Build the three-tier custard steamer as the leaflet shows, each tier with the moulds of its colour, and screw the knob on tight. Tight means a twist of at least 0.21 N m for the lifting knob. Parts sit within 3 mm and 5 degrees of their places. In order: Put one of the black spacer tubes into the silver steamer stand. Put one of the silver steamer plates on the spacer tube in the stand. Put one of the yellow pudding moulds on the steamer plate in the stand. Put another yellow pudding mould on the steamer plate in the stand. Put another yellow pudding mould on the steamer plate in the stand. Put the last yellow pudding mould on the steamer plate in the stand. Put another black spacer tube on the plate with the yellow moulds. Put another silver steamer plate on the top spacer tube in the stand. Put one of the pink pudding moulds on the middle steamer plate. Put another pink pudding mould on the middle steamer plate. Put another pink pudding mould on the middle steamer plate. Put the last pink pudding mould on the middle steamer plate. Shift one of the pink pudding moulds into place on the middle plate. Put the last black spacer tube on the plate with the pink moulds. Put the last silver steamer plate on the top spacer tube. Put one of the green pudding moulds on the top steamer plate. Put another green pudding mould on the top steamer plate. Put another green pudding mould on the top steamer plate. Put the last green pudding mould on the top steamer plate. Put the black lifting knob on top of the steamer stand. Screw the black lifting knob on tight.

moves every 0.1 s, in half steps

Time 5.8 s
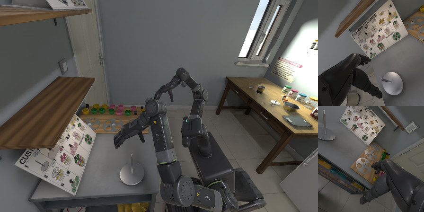C534 R521634469500600500401500484096t515488623i521606624m504606625r487607622l472604602e596636503 L478630367500600500599500516096t515512623i521394624m504394625r487393622l472396602e528631316

R503498497 L503498497
Rm500498500
Ri498500500m500481499r500489501l500498501
Ri496500500m500456485r500458494l502476507
Ri495500500m502445462r502437467l506446496
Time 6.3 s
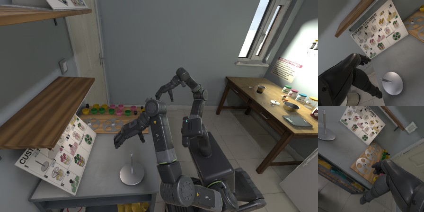C534 R521634469500600500401500484086t515488623i518605624m504573618r487578620l473589608e596636503 L478630367500600500599500516096t515512623i521394624m504394625r487393622l472396602e528631316

Rm502459456r503449447l507439468
Ri498500500m502482469r502476456l505461455
Rl501489465
Rm500499494r500500496l500501484
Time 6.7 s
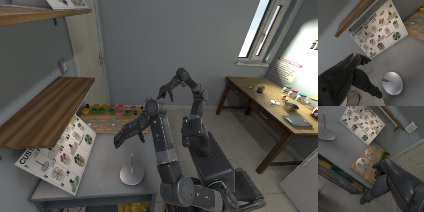C534 R521634469500600500401500484071t515488623i516605624m506544579r490539570l478539564e596636503 L478630367500600500599500516096t515512623i521394624m504394625r487393622l472396602e528631316

Rm500500495r500500498l500501494
R504492499r500501496l501500497 L504492499
R507484499e495492509 L507482499e505486503
R508472501500500503500r500500498e494480515 L510468500500500503500e509474505
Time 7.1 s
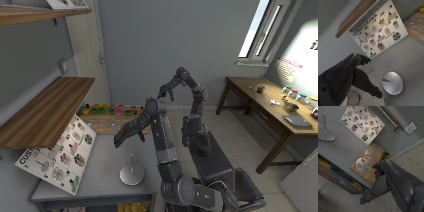C534 R521632469500600500401500484072t515488623i516605624m506544574r490540567l479539560e596636504 L478628367500600500599500516096t515512623i521394624m504394625r487393622l472396602e529630316

R510460500r500500499e500464518 L510456500e511464507
R509452498e501450514 L508450501e509462511
R506444498e502440512 L504444499e513456515
R502438499e501436507 L503438497e514452520
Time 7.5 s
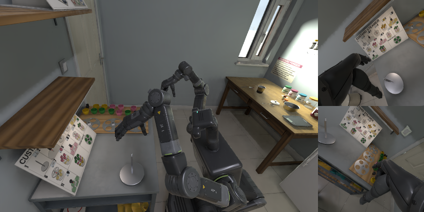C534 R523624469499600500401499484072t515488623i516605624m506544574r490540566l479539560e596626506 L480619368499600500599501516096t515512623i521394624m504394625r487393622l472396602e531622318

R502444499e504440507 L502444496e514454517
R500450497e506444508 L502450499e513456513
R503454497500500503500e509448508 L502456499500500503500e512458508
R502452499e508448506 L502454499e513458510
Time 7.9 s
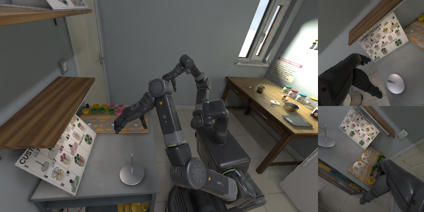C534 R523612469499600500401499484072t515488623i516605624m506544574r490540566l479539560e598614508 L480607368498600500599502516096t515512623i521394624m504394625r487393622l472396602e534612321

R502456499e508448506 L502456496e513460510
R500454497500500500500e505446506 L503456497e513458513
R500454497e504446505 L502454499e514458514
R500454497e504448505 L502454499e513458515
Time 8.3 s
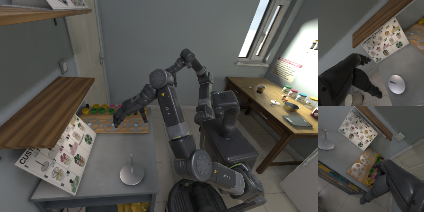C534 R523603469499600500401499484072t515488623i516605624m506544574r490540566l479539560e599603508 L479598368498600500599502516096t515512623i521394624m504394625r487393622l472396602e537604323

R502458499e507450505 L500458497e513460513
R502456499500500500500e507450505 L500458497500500500500e512460511
R500456497e505448503 L500458497e511458514
R500454497e503450503 L500458497e511458514
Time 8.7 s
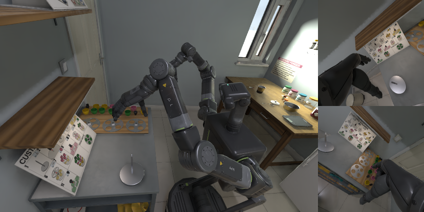C534 R522595469499600500401499484072t515488623i516605624m506544574r490540566l479539560e600592509 L479590368499600499599501516096t515512623i521394624m504394625r487393622l472396602e540596325

R500456497e503452503 L500460497502500499500e511460514
R500456497e503452503 L499456498e511458517
R499458496500500500500e503452503 L497458497e510460515
R497458497e500452503 L499460496e509462514
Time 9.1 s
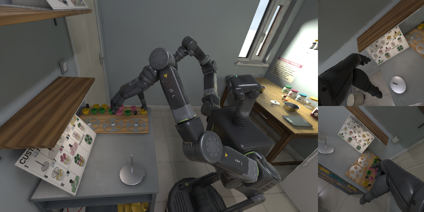C534 R522586469499600500401499484072t515488623i516605624m506544574r490540566l479539560e601582509 L479582368499600500599501516096t515512623i521394624m504394625r487393622l472396602e542588328

R497458497e500454503 L499462496e507464515
R497460497500500500500e499458506 L499464498500500500500e506466516
R500468497e499462508 L499470498e502472512
R499478498e496474508 L497480497e499482508
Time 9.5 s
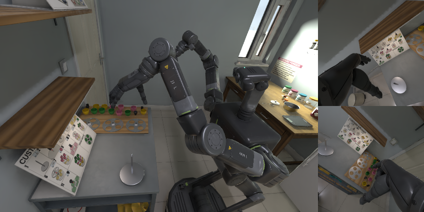C534 R522580469500600500401500484072t515488623i516605624m506544574r490540566l479539560e601573510 L478576368500600500599500516096t515512623i521394624m504394625r487393622l472396602e543581330

R499490498502500499500e497490505 Le496496508
R499498496 L499500496499500498500
hold
L502496499500500500500
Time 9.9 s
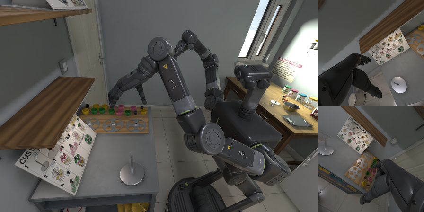C534 R521579469500600500401501484072t515488623i516605624m506544574r490540566l479539560e600571510 L478576367500600500599500516096t515512623i521394624m504394625r487393622l472396602e542581331

hold
hold
R497506505t500505501i500496501 L511494485
R489520512t500510501i500490501 L521490469e503494463
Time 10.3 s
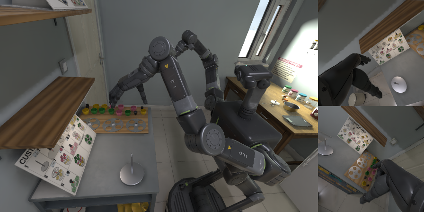C534 R521580470500600500401500484067t515491624i516603625m506544574r490540566l479539560e600572511 L479575366500600500599500516096t515512623i521394624m504394625r487393622l472396602e542581330

R478546526497502500500t500512501i500489501 L538486445e511488429
R470564535494502499500t500513500i500487500 L551482427e523480406
R463580546492504499500t500512500i500487500 L564480414e533478395
R458586550490506500500t500513500i500487500 L567478408e546474392
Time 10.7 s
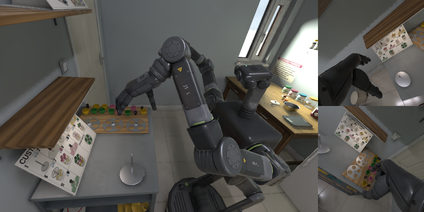C534 R514594478501600495401500486043t515506624i516586625m506544574r490540566l479539560e596583517 L489572352499600500599501516096t515512623i521394624m504394625r487393622l472396602e546578313

R458588553490506500500t500514500i500487500 L568478410e555472397
R460586552490506500500t500512500i500488500e466608528 L567478411e563472407
R460580546490506500500t500509500i500495500e490572516 L562480415e566472417
R462576542490506500500t500501500i500496500e518524506 L559480418e569476427
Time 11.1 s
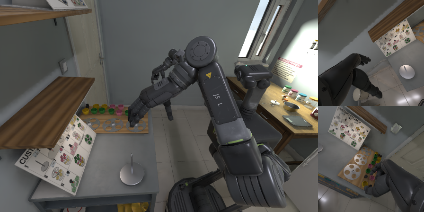C534 R505612487500599487401499490023t515520624i516574625m506544574r490540566l479539560e591602522 L502568335500600500599500516096t515512623i521394624m504394625r487393622l472396602e558573293

R466574544489508499500t500502500i499498500e533496502 L559480418e575476433
R463582549487508500500t500504499i500493499l500500499 L565478412e583478434
R458586553486508501500t499500500i499500500 L565478412e587478439
R455592558487510500500t500505499i500495499 L559480420e583484450
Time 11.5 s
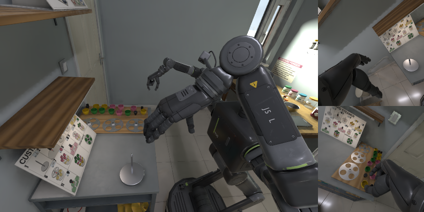C534 R497629497500597478400499495020t515522624i515571625m506544574r490540566l479539559e595602523 L514564318500600500599500516096t515512623i521394624m504394625r487393622l472396602e575569279

R455592555486510499500t500499501i500502501 L546484436e567488465
R455594555486508499500 L528490459e545492479
R454592554486508501500 L514494476e525494490
R454594554487508500500
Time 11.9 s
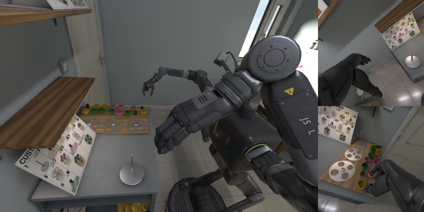C534 R489645507499595469400499500021t515521625i516572626m506544574r490540566l479539559e591606523 L520563311500600500599500516096t515512623i521394624m504394625r487393622l472396602e585567274

R455594553487508500500
R455592553490508500500 L500498497
R460588546492506499500
R471584531493506501500
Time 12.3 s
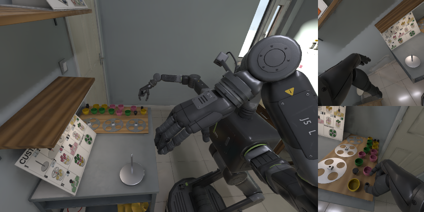C534 R480664517498592461400500505021t515521625i516572626m506544574r490540566l479539559e581615522 L520563311500600500599500516096t515512623i521394624m504394625r487393622l472396602e585567274

R486570517496504501500
R495548507
R498522501
R502508499
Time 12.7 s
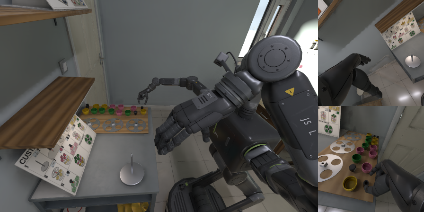C534 R478675520497591459400500507021t515521625i516572626m506544574r490540566l479539559e578619521 L520563311500600500599500516096t515512623i521394624m504394625r487393622l472396602e585567274

hold
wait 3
R500496497
R500494497 L502498496
R499494496
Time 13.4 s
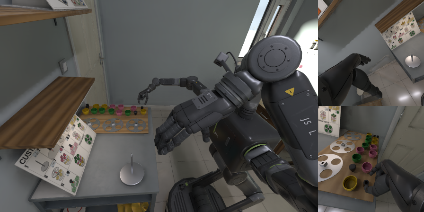C534 R478676520497591459400500507021t515521625i516572626m506544574r490540566l479539559e578619521 L520563311500600500599500516096t515512623i521394624m504394625r487393622l472396602e585567274

hold
R500496497
hold
hold
R502508493
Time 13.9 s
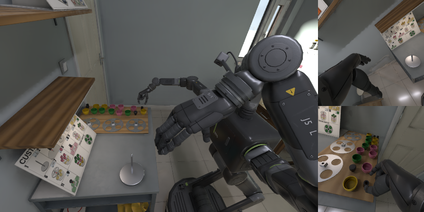C534 R478675520497591459400500507021t515521625i516572626m506544574r490540566l479539559e578619521 L520562311500600500599500516096t515512623i521394624m504394625r487393622l472396602e585567274

R501522489
R501540489
R500548490t500505500i499496500
R499540496t500507500i499494500 L500500497
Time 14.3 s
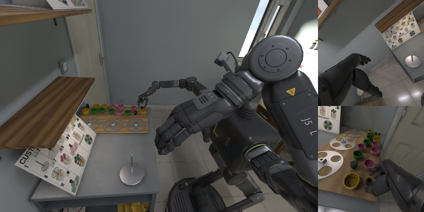C534 R478684518497591459400500507018t515523625i515570626m506544574r490540566l479539559e577621521 L520562311500600500599500516096t515512623i521394624m504394625r487393622l472396602e585567274

R500524497t500507500i500493500
Rt500506499i500493499
R502502499t500506500i501493500
Rt500505500i501494500
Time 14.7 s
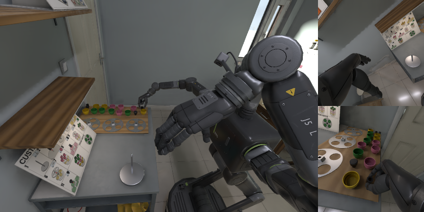C534 R478686518497591459400500507009t515530625i515564626m506544574r490540566l479539559e577622521 L520563311500600500599500516096t515512623i521394624m504394625r487393622l472396602e585567274

Rt500502499i500497499
Rt501506497i501493497m500500498r500501498l500500499
Rt501509497i501491497m500500497r500500497l501500497
R500494497m500500497r500500497
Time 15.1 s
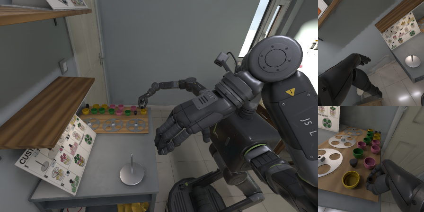C534 R478686518497591459400500507008t515530624i516562625m506544573r490540564l479539558e576622521 L520563311500600500599500516096t515512623i521394624m504394625r487393622l472396602e585567274

R500482497t501510498m500500497r500500497l501501497
R500462497i501491498m500500497r500500497
R501436486i501491497m500500497r500500497l500500498
R502418467m500500497r500500497l500500498
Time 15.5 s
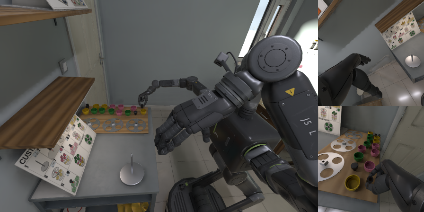C534 R478677516497591459400500507007t515531624i515562625m506544569r490540560l479540555e578620521 L520563311500600500599500516096t515512623i521394624m504394625r487393622l472396602e585567274

R500422438
R502440408t501510497m500500497r500501497l500501498
R499458389m500500497l500501498
R500468383499498498500m500500497
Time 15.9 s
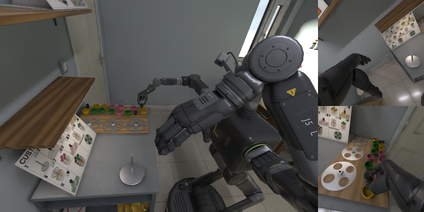C534 R478666498497591460400500507007t515531624i515562625m506544565r490541557l478541552e581616522 L520563311500600500599500516096t515512623i521394624m504394625r487393622l472396602e585567274

R498472382i502490497m500500497r500501499l500501499
R500474381
R501474382500498500500
R500474381i501490497m500501500r500501499
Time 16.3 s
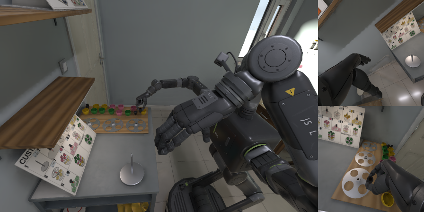C534 R478662475498591460400500505007t515531624i516562625m506544563r490541557l478541551e578618521 L520563311500600500599500516096t515512623i521394624m504394625r487393622l472396602e585567274

R500472381
R500472381e448534481
R501472382e441530476
R501474382500498500500
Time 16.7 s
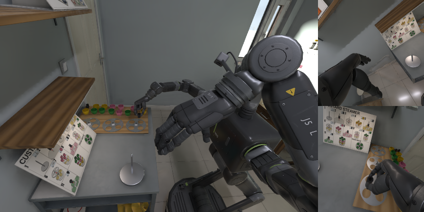C534 R478656451498591459400500505007t515531624i515562625m506545563r490542556l478542551e568625518 L520563311500600500599500516096t515512623i521394624m504394625r487393622l472396602e585567274

R500474381
R500474381
R501472382
R503474384500498500500
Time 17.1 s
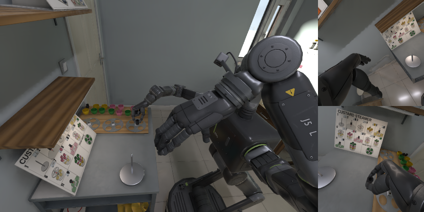C534 R478651428498591459400500504007t515531624i515562625m506545563r490542556l478542551e552632508 L520563311500600500599500516096t515512623i521394624m504394625r487393622l472396602e585567274

R501474382
R501474382e418506420
R503472384
R503472384500498500500
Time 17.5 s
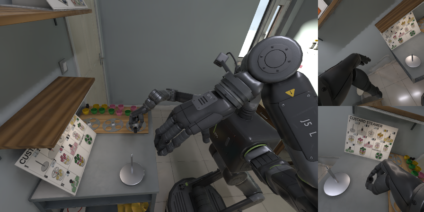C534 R478647407499591460400500504007t515531624i515562625m506545563r490542556l478542551e536634492 L520563311500600500599500516096t515512623i521394624m504394625r487393622l472396602e585567274

R501472382
R503474384
R502474387
R502474387e457476398
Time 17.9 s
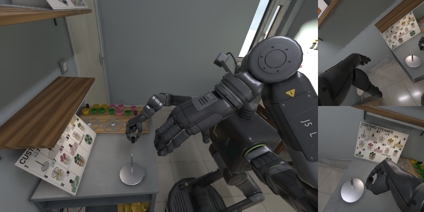C534 R478642380500591460400501503007t515531624i515562625m506545563r490542556l478542551e523633471 L520563310500600500599500516096t515512623i521394624m504394625r487393622l472396602e585567274

R504480398
R504488417
R502504449
R500512482
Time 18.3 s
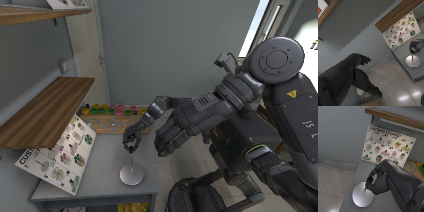C534 R478641365499592460400500503007t515531624i515562625m506545563r490542556l478542551e518629456 L520563310500600500599500516096t515512623i521394624m504394625r487393622l472396602e586567274

hold
R503502503
hold
hold
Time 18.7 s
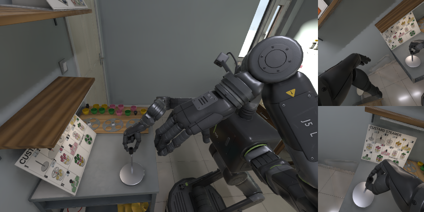C534 R478642366499591460400500503007t515531624i515562625m506545563r490542556l478542551e519630455 L520563310500600500599500516096t515512623i521394624m504394625r487393622l472396602e586567274

hold
hold
R501498504
R504498507
R504498507
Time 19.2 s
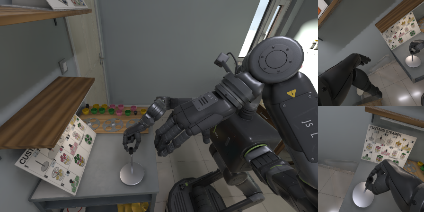C534 R478642366499591460400500503007t515531624i515562625m506545563r490542556l478542551e519630456 L520563310500600500599500516096t515512623i521394624m504394625r487393622l472396602e586567274

hold
hold
R501498502
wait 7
R504500499
R506502498
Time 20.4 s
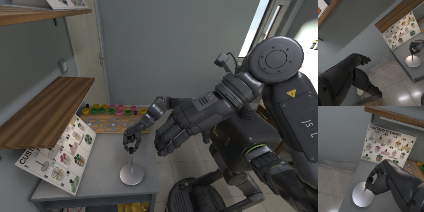C534 R479642366499591460400500503007t515531624i515562625m506545563r490542556l478542551e519631456 L520563310500600500599500516096t515512623i521394624m504394625r487393622l472396602e586567274

R504508499
R504510502
R503510503
R503510503
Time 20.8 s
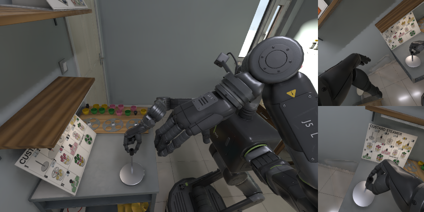C534 R479644366499591460400500503007t515531624i515562625m506545563r490542556l478542551e519632456 L520563310500600500599500516096t515512623i521394624m504394625r487393622l472396602e586567274

R501510502
R501512502
R501510502
R503510503
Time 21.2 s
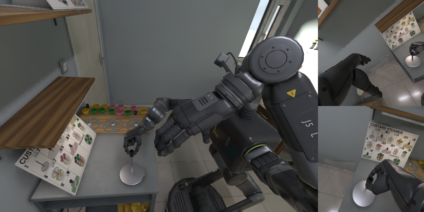C534 R479647365499591460400500503007t515531624i515562625m506545563r490542556l478542551e519633456 L520563310500600500599500516096t515512623i521394624m504394625r487393622l472396602e586567274

R503508503
R501510502
R501508502
hold
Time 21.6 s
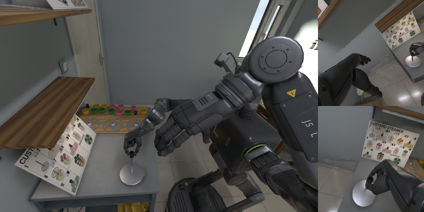C534 R479649366499591460400500503007t515531624i515562625m506545563r490542556l478542551e520635457 L520563310500600500599500516096t515512623i521394624m504394625r487393622l472396602e586567274

hold
hold
R501512502
R501528502
R503552503e508524509
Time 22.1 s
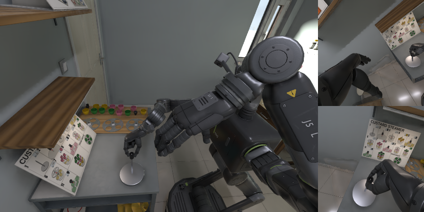C534 R479652365499591460400500503007t515531624i515562625m506545563r490542556l478542551e520636457 L520563310500600500599500516096t515512623i521394624m504394625r487393622l472396602e586567274

R503568503e511532514
R503584503e515540511
R501588502
R501586502
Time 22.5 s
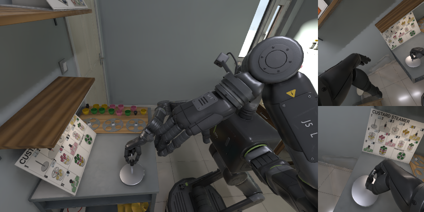C534 R479665366499591460400500503007t515531624i515562625m506545563r490542556l478542551e523644459 L520563310500600500599500516096t515512623i521394624m504394625r487393622l472396602e585567274

R501582502
R501568502
R503552503
R503532503
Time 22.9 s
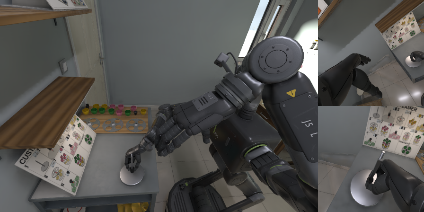C534 R479682366499591460400500503007t515531624i515562625m506545563r490542556l478542551e526651460 L520563310500600500599500516096t515512623i521394624m504394625r487393622l472396602e585567274

R501520502t501507498i501492498r500501500
Rt500502499i500497499
Rt500499500i500501500r500499500
Rt500499500i500501500r500499500
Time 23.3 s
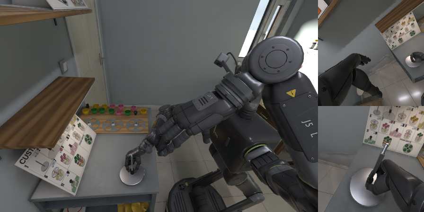C534 R479685366499591460400500503009t515530624i515563625m506545563r490543556l478542551e527653460 L520563310500600500599500516096t515512623i521394624m504394625r487393622l472396602e585567274

Rt500499500i500502500
Rt500498500i500502500
Rt500494500i500506500m500499502r500500501l500499501
Rt500493500i500507500m500501504r500498503l500499504
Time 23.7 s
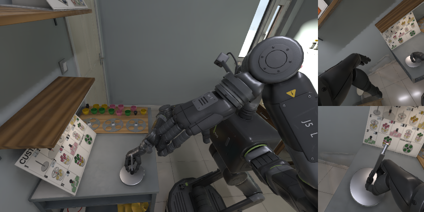C534 R479685366499591460400500503013t515527624i515566625m506545563r490542556l478541552e527653460 L520563310500600500599500516096t515512623i521394624m504394625r487393622l472396602e585567274

Rm500500505r500499506l500499503
Rm500500506l501498503
Rm500499505r500500503l501498503
Rm500499505r500500502l501499503
